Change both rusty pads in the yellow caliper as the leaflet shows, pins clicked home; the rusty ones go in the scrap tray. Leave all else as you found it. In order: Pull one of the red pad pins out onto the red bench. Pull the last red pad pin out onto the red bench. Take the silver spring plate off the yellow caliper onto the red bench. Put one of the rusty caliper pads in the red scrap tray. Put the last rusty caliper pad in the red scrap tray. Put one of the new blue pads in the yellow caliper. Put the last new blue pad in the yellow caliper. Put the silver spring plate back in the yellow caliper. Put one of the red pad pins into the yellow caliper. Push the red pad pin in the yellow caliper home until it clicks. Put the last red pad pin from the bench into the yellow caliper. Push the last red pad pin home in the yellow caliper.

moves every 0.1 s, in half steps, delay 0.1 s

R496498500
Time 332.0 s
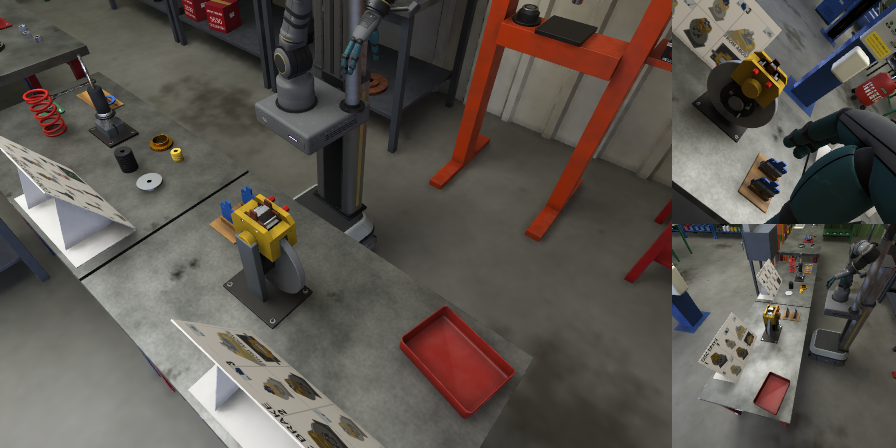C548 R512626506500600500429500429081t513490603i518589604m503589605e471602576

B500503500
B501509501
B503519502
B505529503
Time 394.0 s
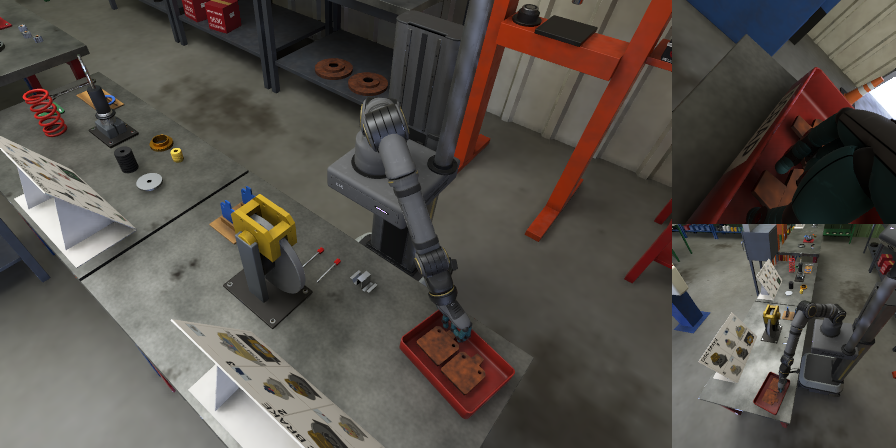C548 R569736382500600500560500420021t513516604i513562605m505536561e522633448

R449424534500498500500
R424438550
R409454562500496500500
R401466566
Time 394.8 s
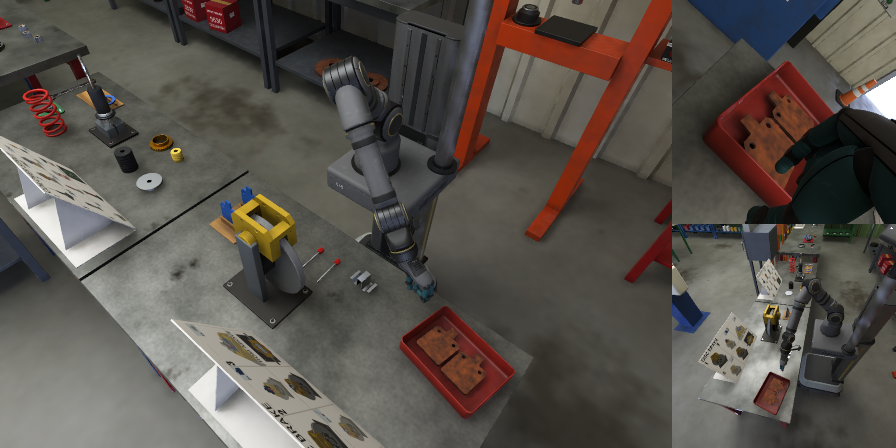C548 R543717399500600500562500422020t513517604i513562605m505536562e499617470

R397468569500496500500
R399470569
R399470567500496498500
R399468567
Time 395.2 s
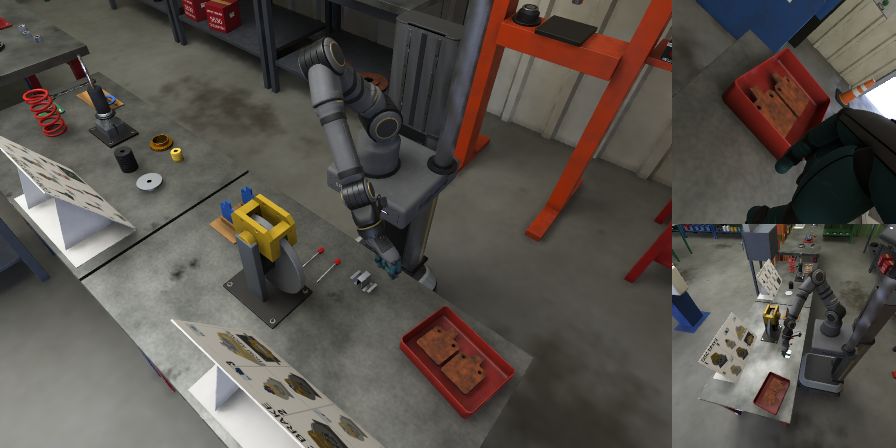C548 R525711412499600499563500423020t513517604i513562605m505536562e486615488

R397468567502496500500
R397468569502496500500
R397470567
R397470567
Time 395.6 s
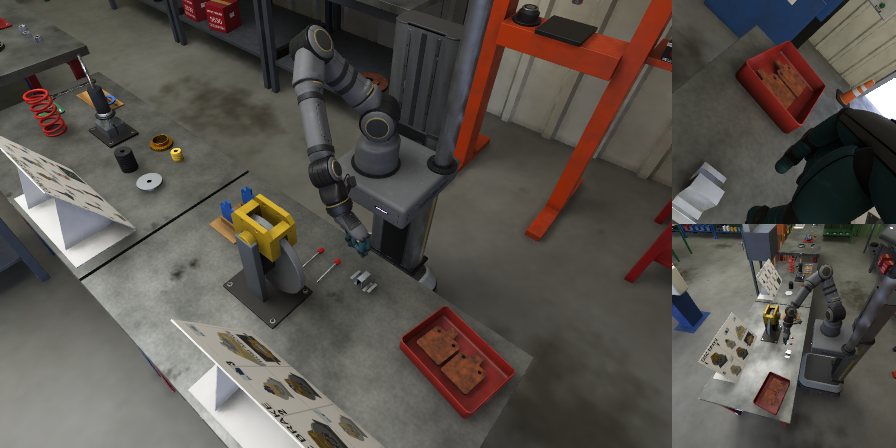C548 R509706422500600499565500424020t513517604i513562605m505536562e480618508

R397472567500496500500
R395476565
R393480565500496500500
R391486563
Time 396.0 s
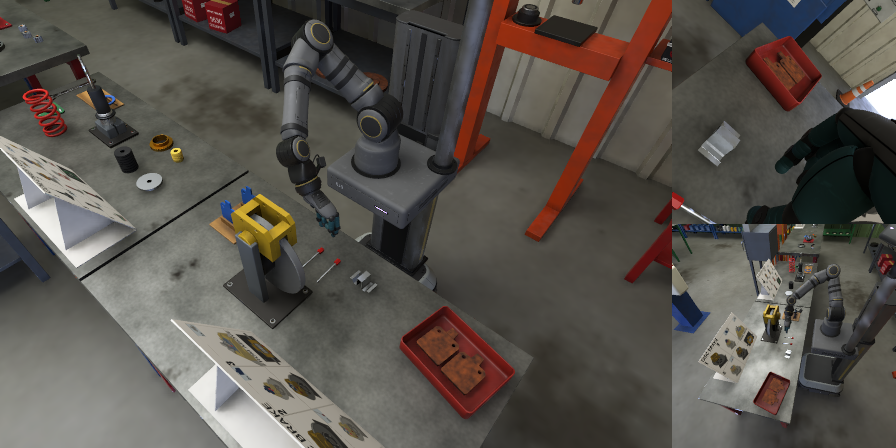C548 R490701435500600499566500425020t513517604i513562605m505536562e479622525

R391490563502496500500
R391494561
R389498559502496500500
R389502559
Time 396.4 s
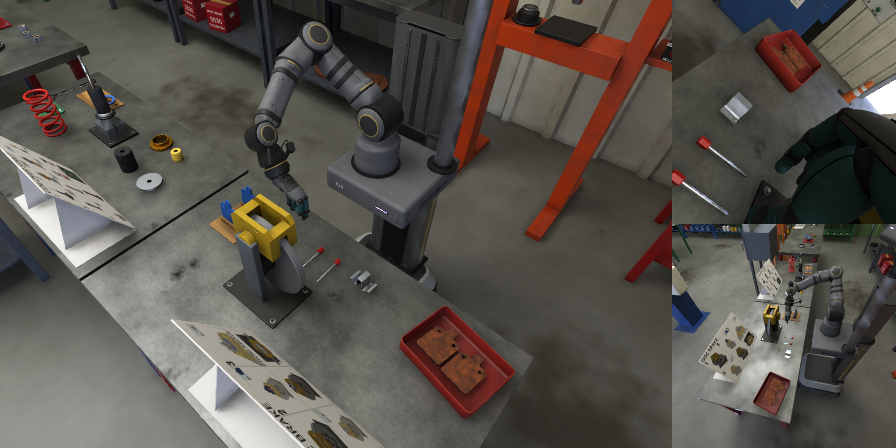C548 R468698448500600499568500427020t513517604i513562605m505536562e479627532

R386506558500498500500
R386510558500498500500
R386512556500496502500
R388514553
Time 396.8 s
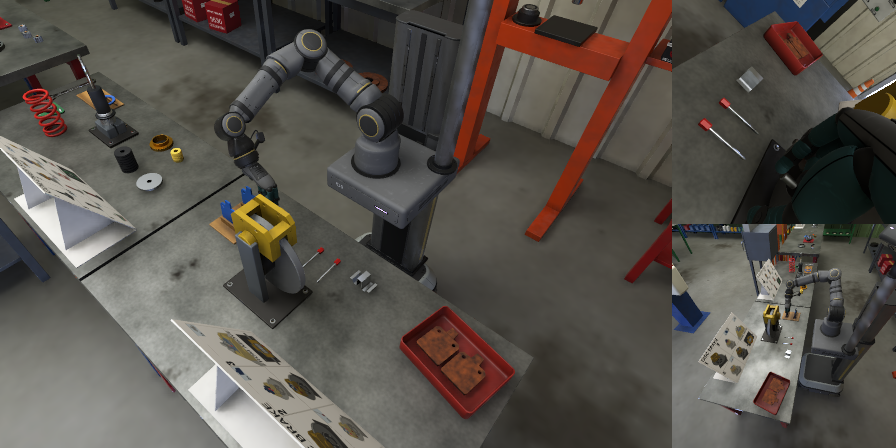C548 R448699459500600499569499428020t513517604i513562605m505536562e475633534

R390516553
R390518553502498500500
R398522549
R427534536502496500500
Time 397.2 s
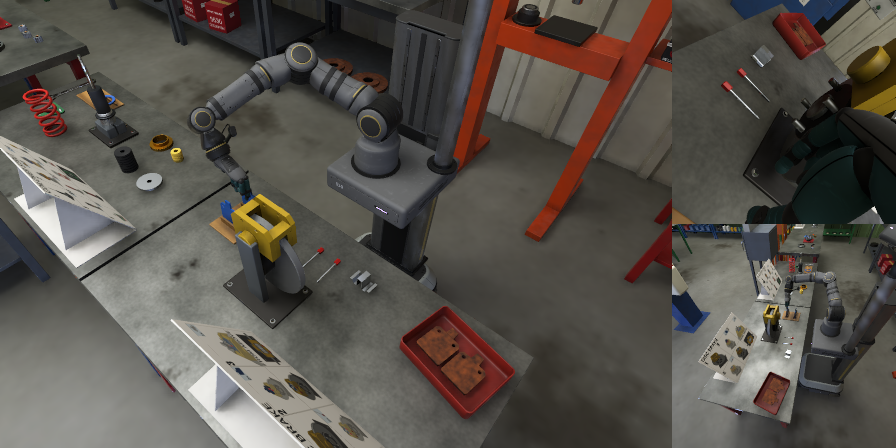C548 R428702469500600499570499429020t513517604i513562605m505536562e469641530

R457544520
R483534507500498502500
hold
R498502500
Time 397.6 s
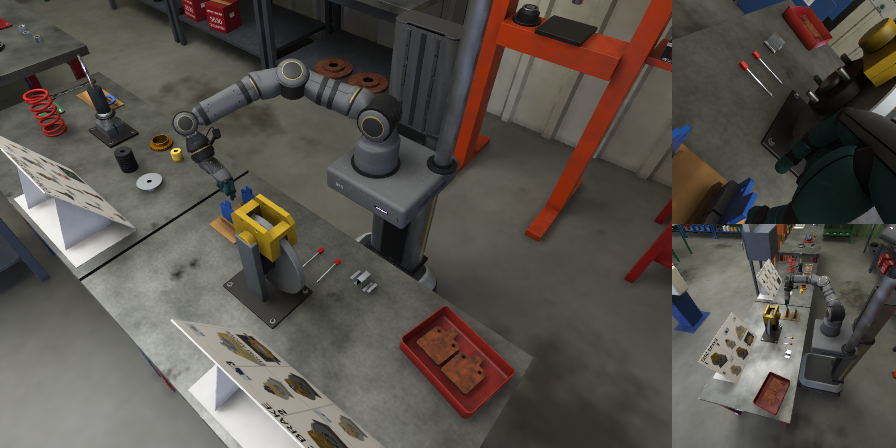C548 R418708473501600500572499430020t513517604i513562605m505536562e465649525

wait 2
R500500500
hold
R502500498
R502502498
hold
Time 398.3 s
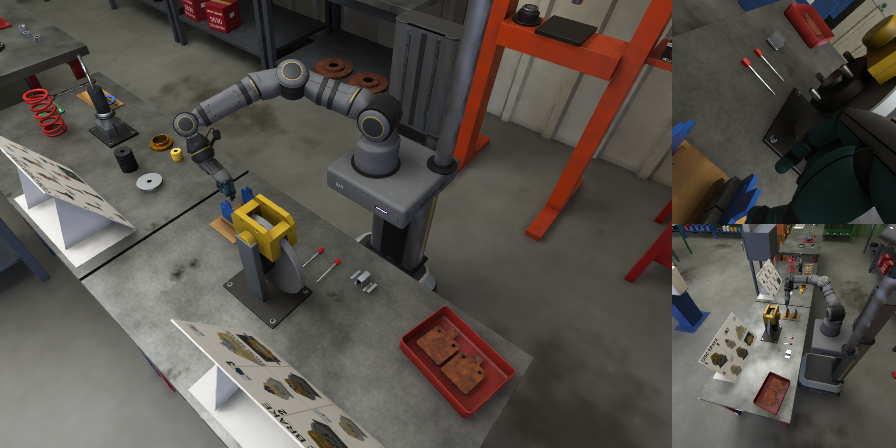C548 R417709474500600500572500430020t513517604i513562605m505536562e465649525

hold
hold
R496520498500494500500
R494538497502490500500
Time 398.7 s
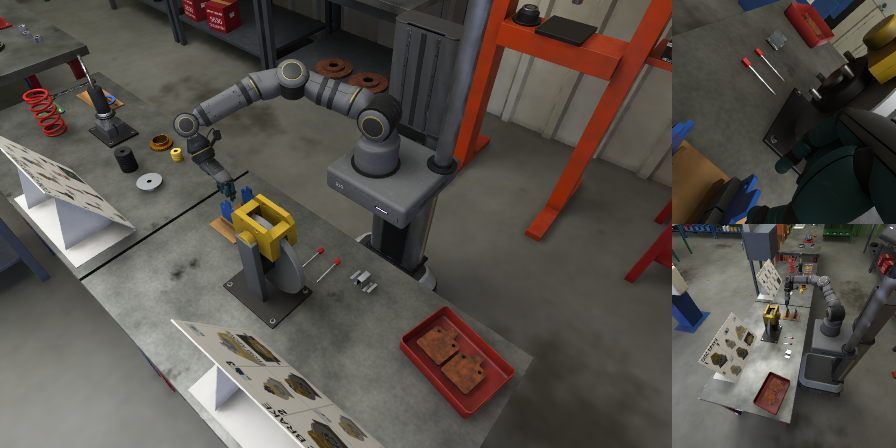C548 R418709473500600500572500430020t513517604i513562605m505536562e465649525

R494550497502490500500
R496544498
R498528498
hold
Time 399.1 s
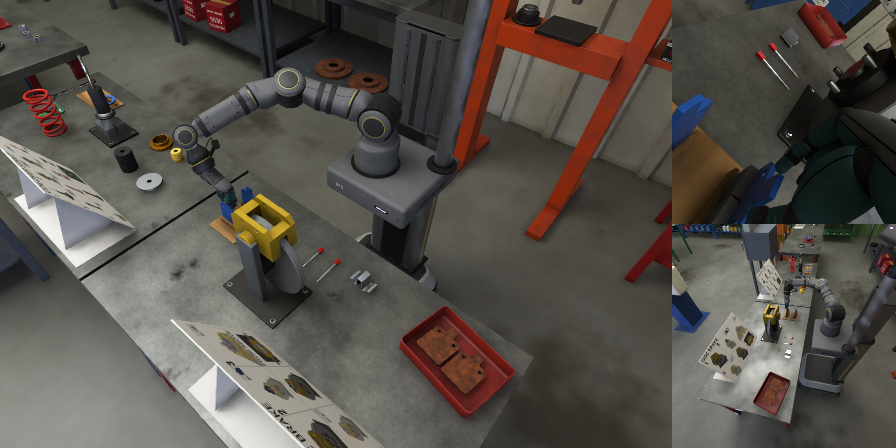C548 R417717473500600500575500434020t513517604i513562605m505536562e463653522

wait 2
Rt500502500i500498500
Rt500505500i500495500
hold
Rt500504500i500495500
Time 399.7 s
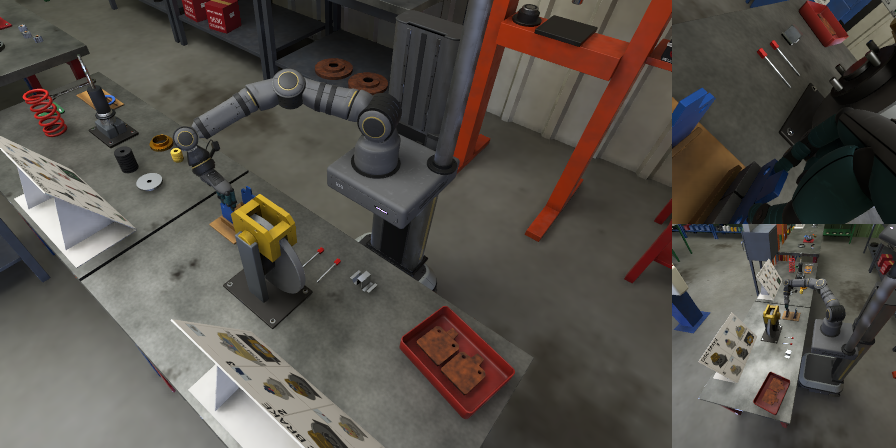C548 R416718473500600500575500434016t513520604i513559605m505536562e463654522

Rt500504500i500495500
Ri500495500
Rt499504500i500497500
Rt500505498i501493498
R500500500t501518494i503482493m500500498
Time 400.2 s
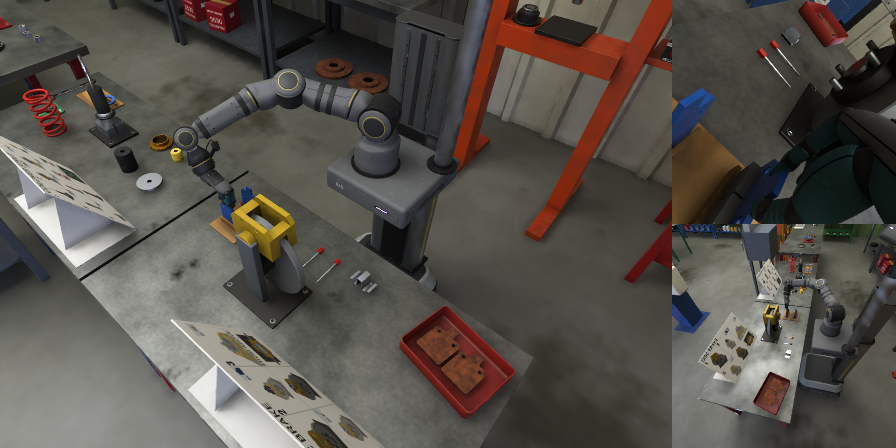C548 R416718473500600500575500434009t513524604i513555605m505536562e463654522

Rt503528488i505471486m500500497
Rt503530486i505470485
Rt503530486i505470485m501500497
hold
Rt504530486m500500497
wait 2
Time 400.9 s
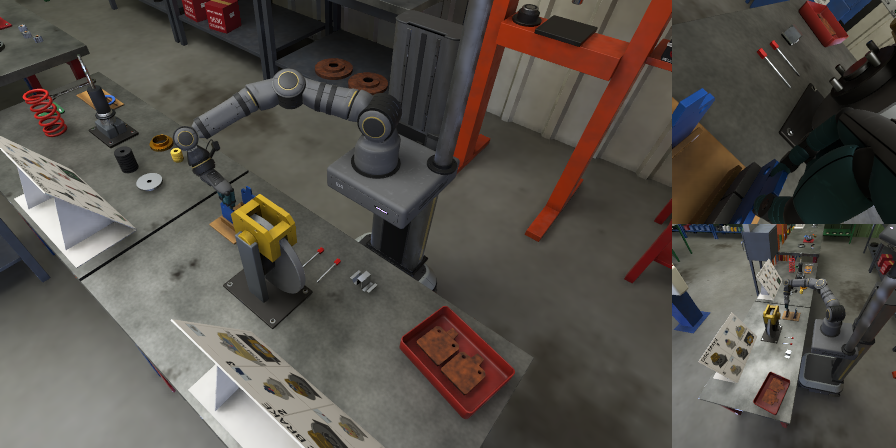C548 R417718473500600500575500434007t513525604i513554605m505536557e463654522

R500472500m500500498
R500444498500504500500
R499414492500512500500e511464511
R499398484500524500500m500501498
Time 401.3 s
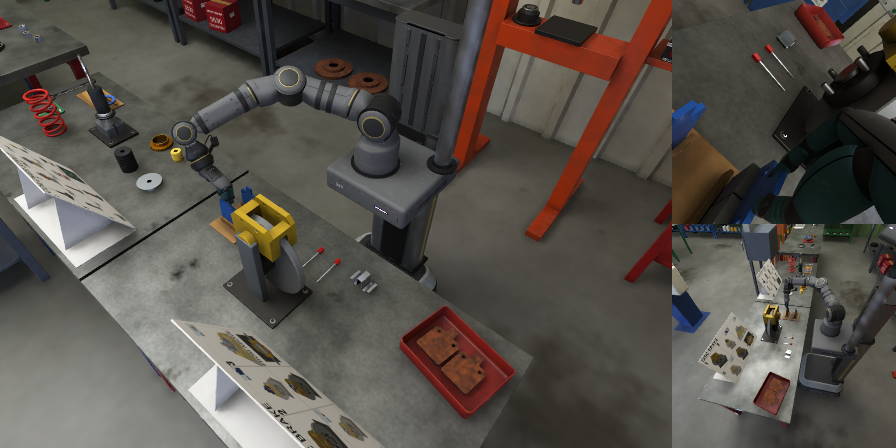C548 R416712473500600500574500433007t513525604i513553605m505536554e463652522

R498388472500542500500
R497384462500562500500
R496384454500574500500
R494382450498582500500
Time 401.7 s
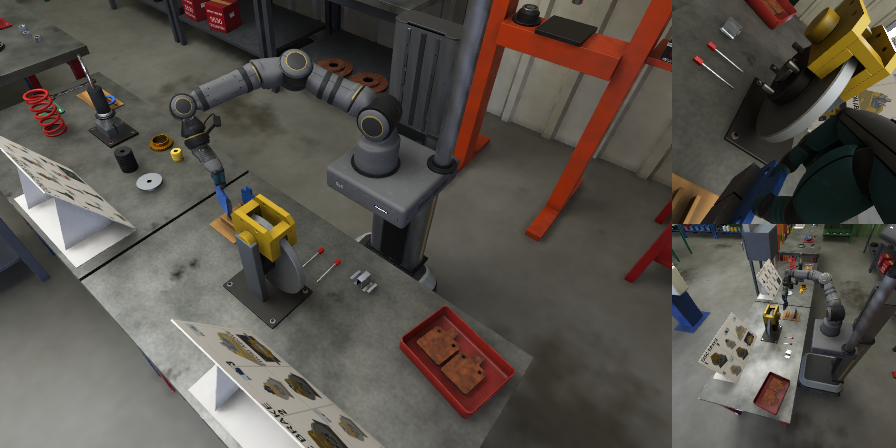C548 R416692468500600501552501414008t513525604i513553605m505537553e467642525

R494382448498584500500
R496382446498586500500
R498386448500586500500
R500392448500584500500e566422468
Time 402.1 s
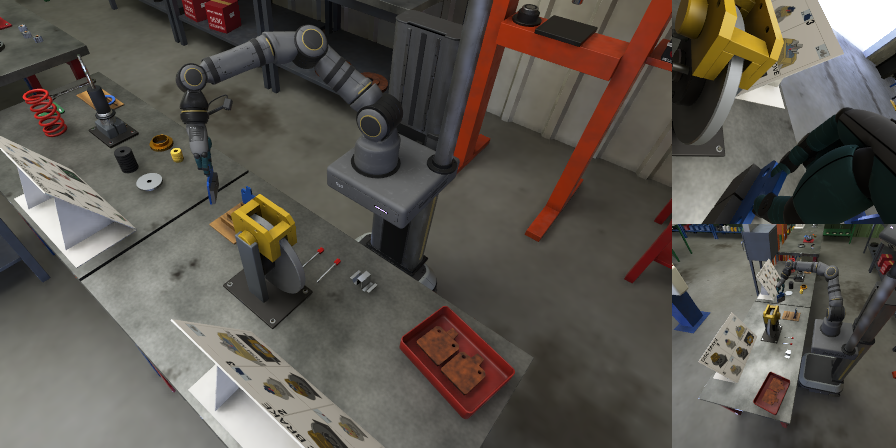C548 R415671458500600501500501400008t513525604i513553605m505537553e477626526

R506402449498584500500
R514410449498586500500
R524424450498586500500
R532436449500586500500
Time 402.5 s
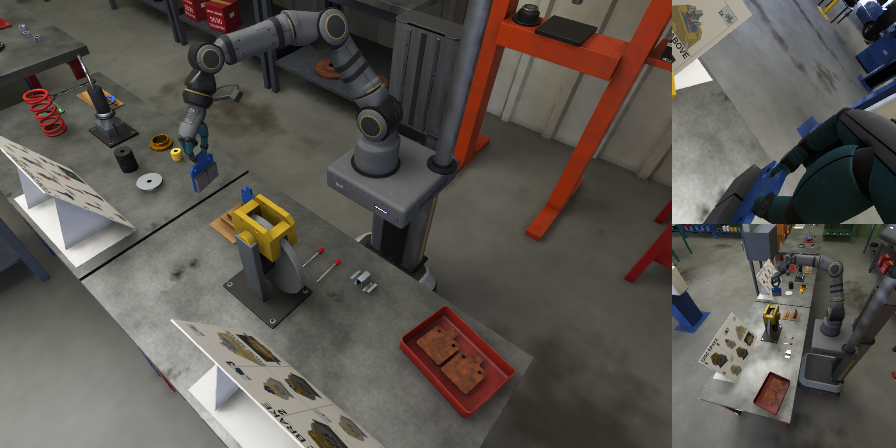C548 R416653449500600500448501414008t513525604i513553605m505537553e490611518

R542450450500584500500
R550460452500584502500
R560472455500586500500
R566482454500586500500
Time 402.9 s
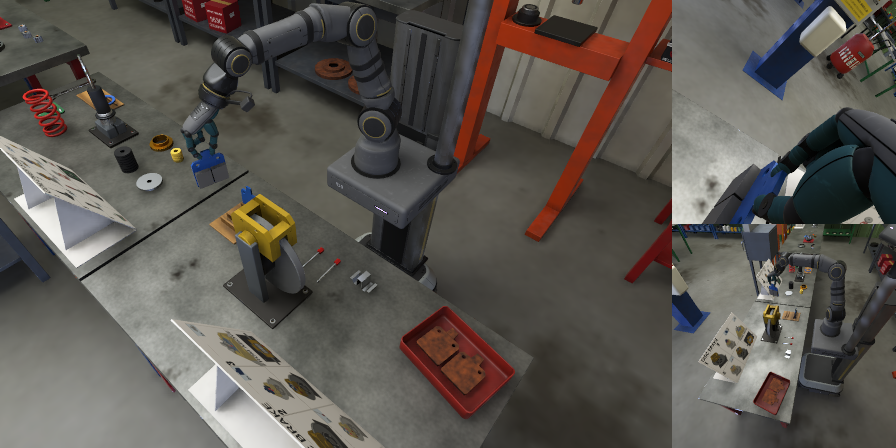C548 R424645440501600501412501453008t513525604i513553605m505537553e505602505

R571492456500586500500
R573498456500586502500
R575500456500588502500
R577502456500586502500
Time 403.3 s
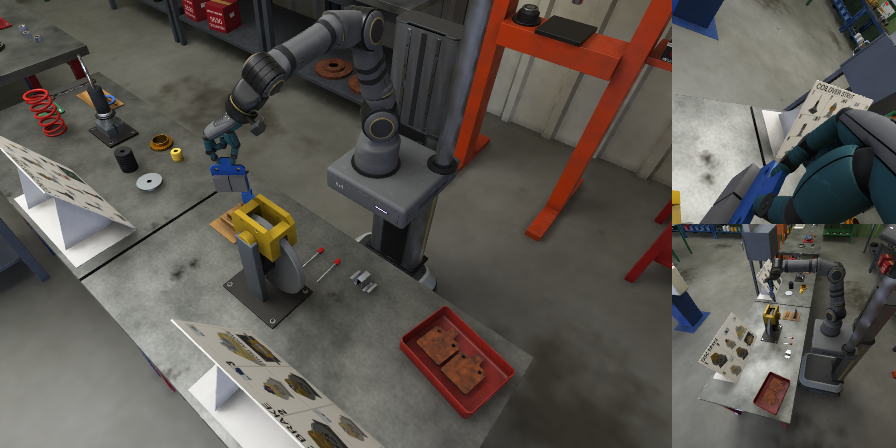C548 R438644432500600500400500506008t513525604i513553605m505537553e509602498

R577502456502586500500
R573506460502580498500
R558524469502564498500e461538437
R537538481502542498500
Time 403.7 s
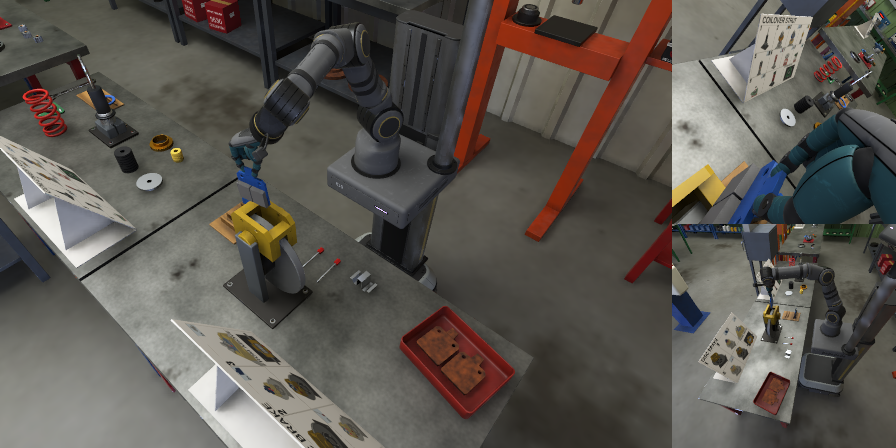C548 R452644424499600499417500555008t513525604i513553605m505537553e502607487

R517532493
R506514498
hold
hold
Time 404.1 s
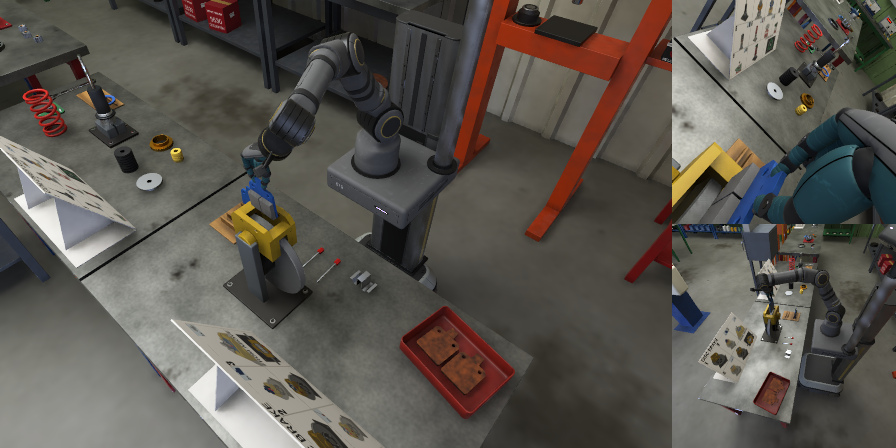C548 R455649422500600500424500565008t513525604i513553605m505537553e498610482

R498498500500500500500
R500500502
R505508510
R509514517
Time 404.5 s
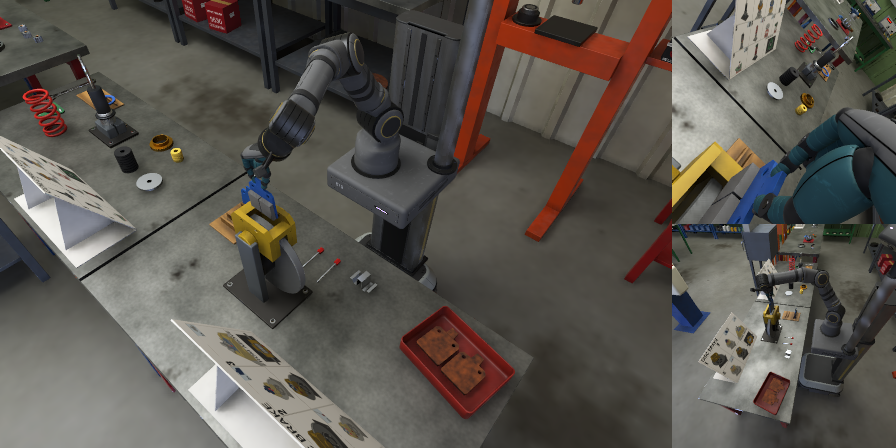C548 R455650422500600500424500565008t513525604i513553605m505537553e498610482

R510518519
R509520515
R505524508
R502530504
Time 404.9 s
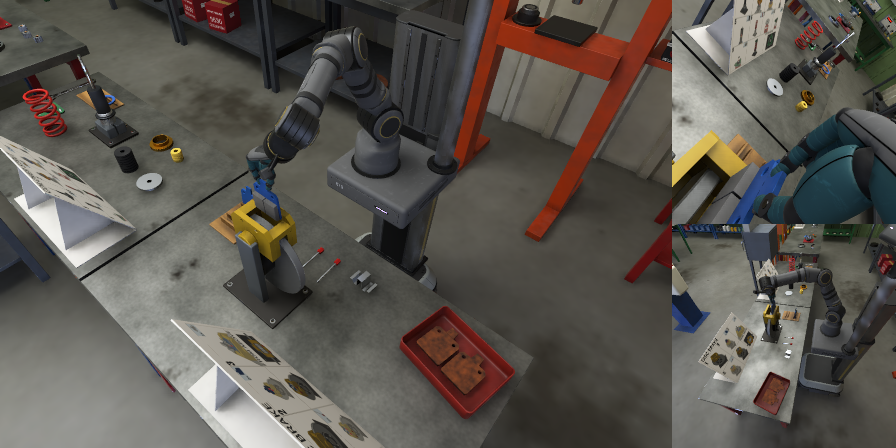C548 R457653424500600500424500565008t513525604i513553605m505537553e500608485

R500538502
R500544502
R502544504
R504542506
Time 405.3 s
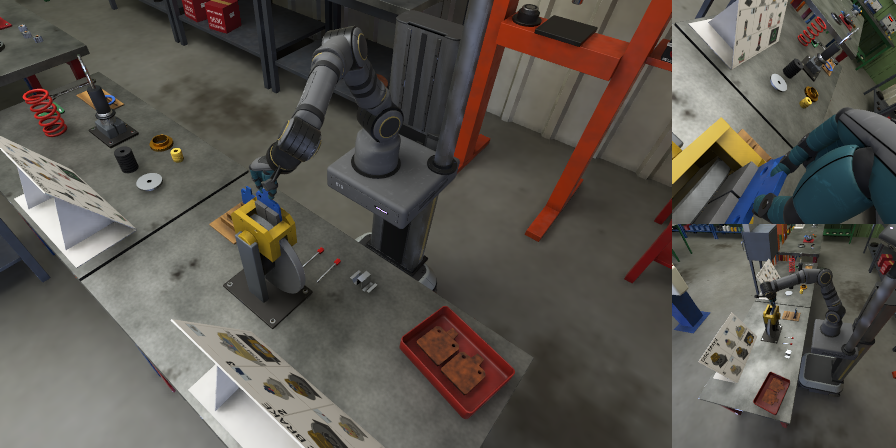C548 R457661425500600500424500565008t513525604i513553605m505537553e500608485

R505536508
R502528506
R500516504
hold
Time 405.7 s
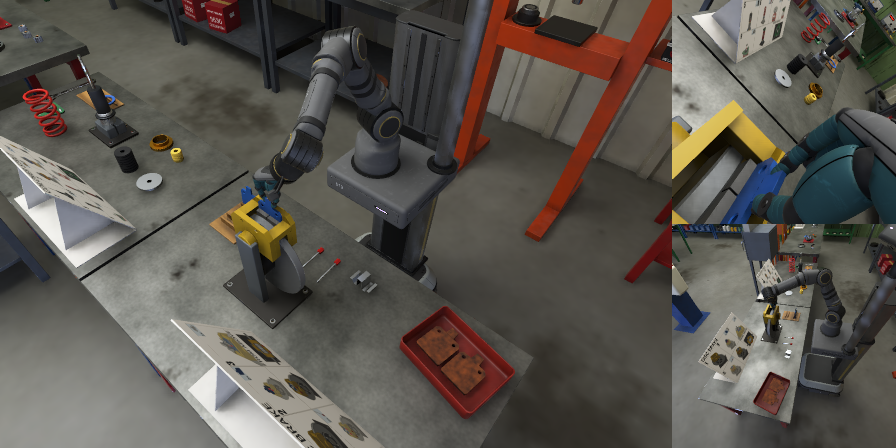C548 R458668426500600500424500565008t514525604i513553605m505537553e500608485

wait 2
R500502502t501516494i502484494
R500504502t500501500i500499500
Rt500499500i500501500
Rt500499500i500501500
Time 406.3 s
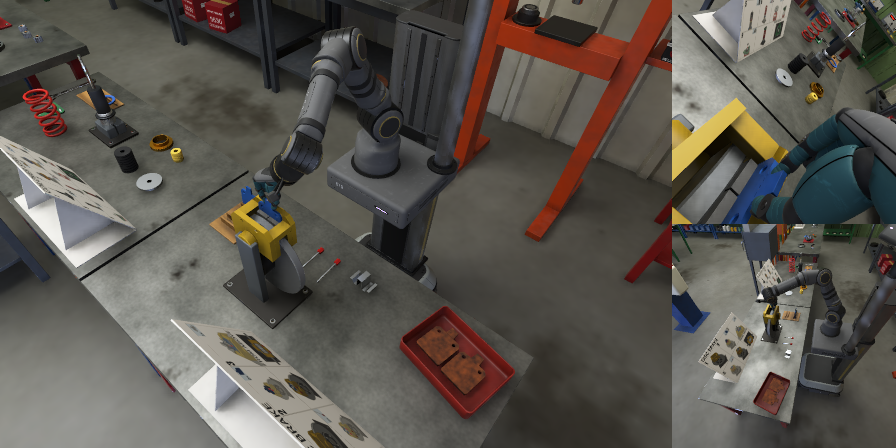C548 R458669426500600500424500565010t514523604i513554605m505537553e500608485

Rt500499500i500502500
Rt500498500
Rt499493500i500507500m500499504
Rm500500505
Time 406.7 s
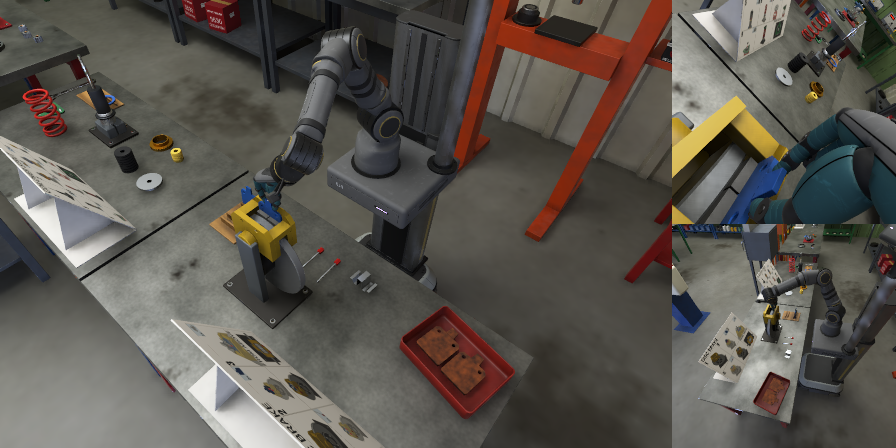C548 R458669426500600500424500565013t514522604i513556605m505537553e499608485

Rt499496500i500504500m500500505
Rm500500505
R498484504m500500505
R495458508
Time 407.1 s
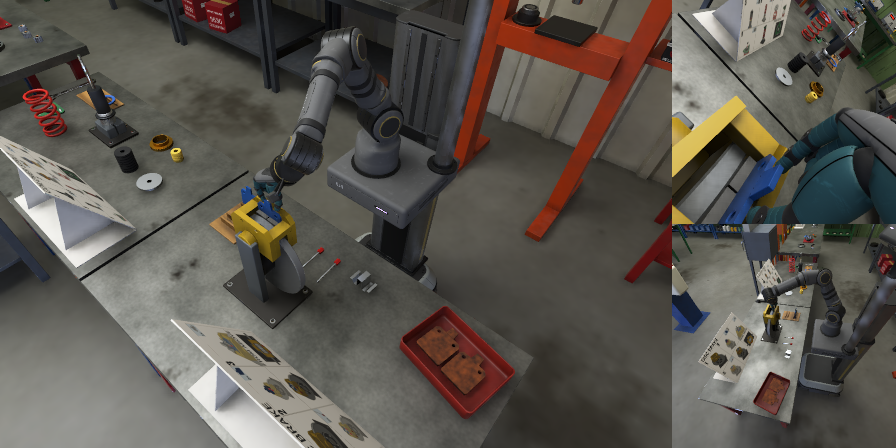C548 R458669426500600500424500565021t513516604i513562605m505537560e499608485

R487444531
R471452565
R458470594
R451484610
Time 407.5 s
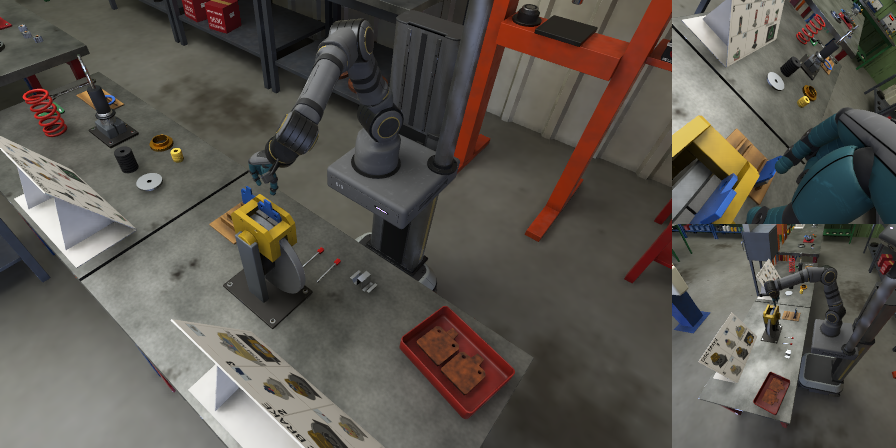C548 R455661433500600500424500565021t513516604i513562605m505537562e504605489

R447492615
R447498617
R447506617
R449520615
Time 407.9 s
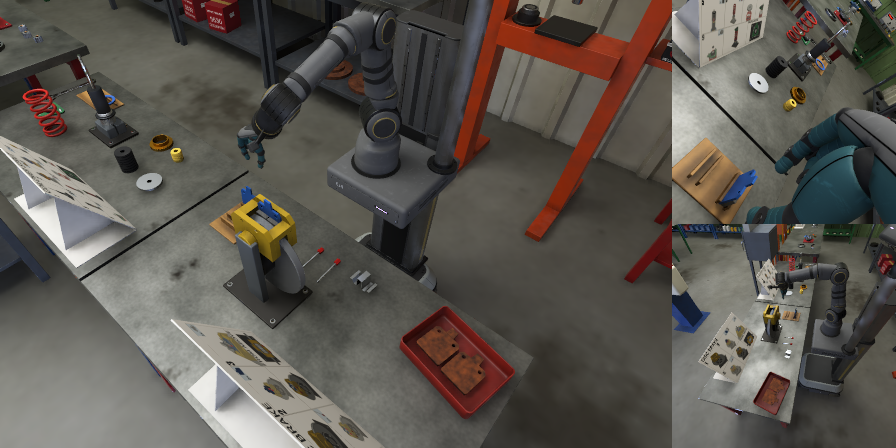C548 R445659454500600500424500565021t513516604i513562605m505537562e516600498

R451538608
R456560598
R461580584
R468598569
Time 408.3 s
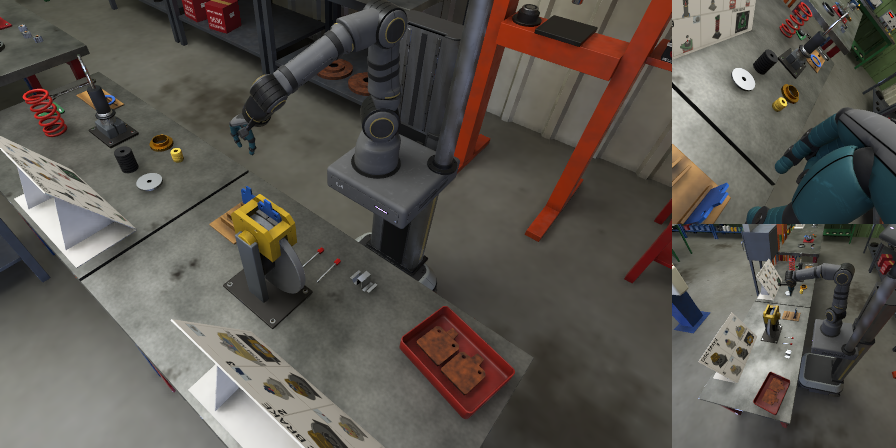C548 R437667474500600500424500565021t513516604i513562605m505537562e521600500

R474608554
R480616546
R483618538e431512512
R485618533
